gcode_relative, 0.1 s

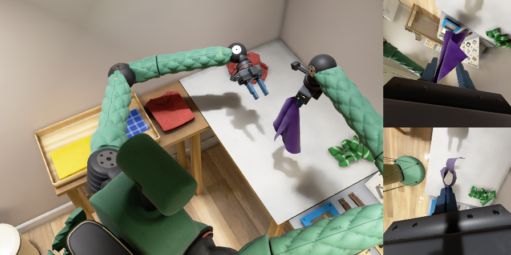R 739 -74 446, -2 17 -98, 99 10 0, 2. L 781 117 307, -31 -88 -35, 94 -24 -22, 44. Base. Camera -187 -426 1620, 41 40 -82, 67 -74 -4

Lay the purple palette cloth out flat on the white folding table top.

T1 G91 G1 X2.3 Y-1.2 Z-0.1 A0.0 B0.0 C2.8 S4.2
T2 G91 G1 X-0.6 Y-4.1 Z-0.3 A0.3 B1.4 C0.7 S47.1
